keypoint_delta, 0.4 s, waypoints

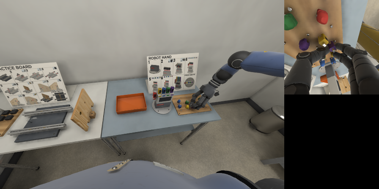R 369 574 403, -43 88 -22, -12 -30 -95, 10, tips 0 -16 176, 15 19 178, -15 14 176. Base. Camera 615, 0 75 66, 100 1 0

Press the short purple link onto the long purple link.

R500496500499497490501503510t500508497i500489496m500498499 B500500500
